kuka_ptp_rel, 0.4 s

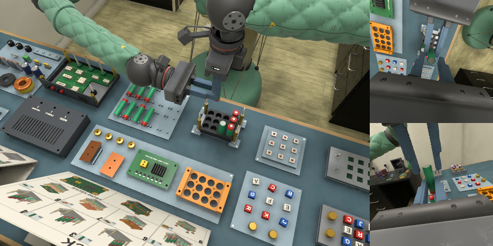R joints 83 37 -86 109 -10 19 -86, 721 130 157, -1 100 0, 100 1 1, 17. L joints 106 42 -87 107 105 -99 157, 720 136 198, 0 0 -100, -100 0 0, 32. Torso joints 462. Base. Camera 1134 222 698, -47 -21 -86, -38 93 -1

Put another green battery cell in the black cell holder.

R: GRIP(0.0)
L: PTP_REL {A1 0.02, A2 0.06, A3 0.01, A4 0.20, A5 -0.37, A6 0.19, A7 0.08}
L: GRIP(0.0)
